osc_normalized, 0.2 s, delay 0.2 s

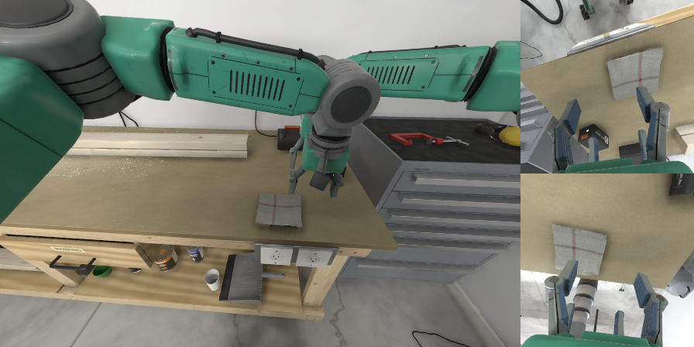R 537 -101 1011, -17 2 -99, -6 -100 0, 80. L 439 -93 1011, 17 -1 -99, 6 100 0, 80. Base. Camera 131 5 1281, 80 6 -60, 7 -100 0

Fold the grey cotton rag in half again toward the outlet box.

[0.000, 0.012, -0.003, 0.000, 0.000, 0.000, -0.38, 0.000, 0.007, 0.005, 0.000, 0.000, 0.000, -0.37, 0.000, 0.000, 0.000]
